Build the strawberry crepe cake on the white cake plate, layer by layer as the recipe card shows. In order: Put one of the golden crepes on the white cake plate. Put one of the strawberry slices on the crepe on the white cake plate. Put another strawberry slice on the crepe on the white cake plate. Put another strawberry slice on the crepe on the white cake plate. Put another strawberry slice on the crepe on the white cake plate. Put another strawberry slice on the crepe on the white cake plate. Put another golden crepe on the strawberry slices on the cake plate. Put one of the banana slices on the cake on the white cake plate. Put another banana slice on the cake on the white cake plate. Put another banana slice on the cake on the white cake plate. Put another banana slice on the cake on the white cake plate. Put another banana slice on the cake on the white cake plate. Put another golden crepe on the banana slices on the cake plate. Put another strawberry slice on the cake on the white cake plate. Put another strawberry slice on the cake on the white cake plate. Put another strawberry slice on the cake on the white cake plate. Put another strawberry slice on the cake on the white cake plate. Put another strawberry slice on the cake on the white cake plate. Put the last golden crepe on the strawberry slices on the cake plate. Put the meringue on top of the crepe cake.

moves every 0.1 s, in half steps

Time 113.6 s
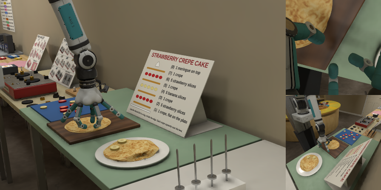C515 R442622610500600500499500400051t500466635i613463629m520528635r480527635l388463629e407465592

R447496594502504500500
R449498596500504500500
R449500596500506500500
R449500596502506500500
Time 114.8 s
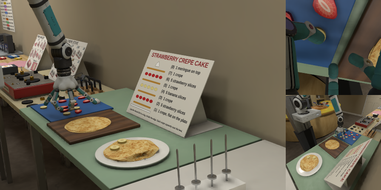C515 R409624673500600499488500401052t500466635i613463629m520528635r480527635l387463629e384472627

R471524548
R486526523
R497516505
hold
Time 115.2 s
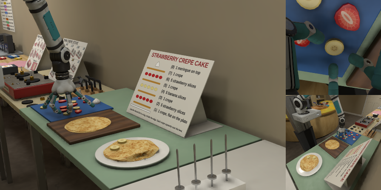C515 R406628678500600500488500401052t500466635i613463629m520528635r480527635l387463629e382477632

hold
hold
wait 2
R501498496
hold
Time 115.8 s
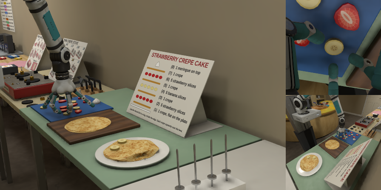C515 R406628678500600500488500401052t500466635i613463629m520528635r480527635l387463629e382477632

R501498496
hold
hold
R500514498t500504498m498497498r502497498
R500528498t500506498m497496498r503496498
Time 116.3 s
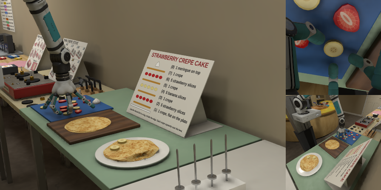C515 R406630678500600500488500401049t500468634i613463629m519526634r481526634l387463629e383478633

R500522498m497496498
R500506498m498497499r502497499
Rm497496500r503496500
Rm497496500r503496500
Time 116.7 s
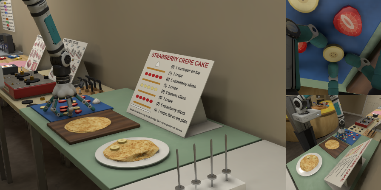C515 R407632678500600500488500401040t500472633i613463629m516523633r484522633l387463629e383480634

Rm497496500r503496500
Rt500504500m497496500r503496500
Rt500505500m497496500r503496500
Rt500505500m497496500r503496500
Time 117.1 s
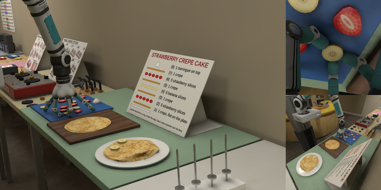C515 R407632678500600500488500401029t500475633i613463629m513517633r487517633l387463629e383480634

Rt500499500m500499500r501500500
Rt500501498i499501501m499499498r501499498l502501502
R500494498i497501503l504502504
R500488498t500503499i496501504m499498499r501498499l505502505
R501482496i495501504l506502505
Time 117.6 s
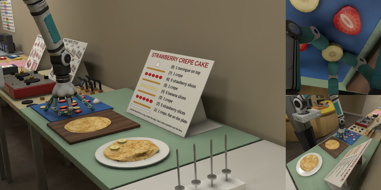C515 R407631678500600500488500401029t500475632i610464632m513517632r487517632l390464632e383480633

R501478496i497501503l506502504
R504466493i497501502l504501503
R508458485i497501502l503501503
R510464484
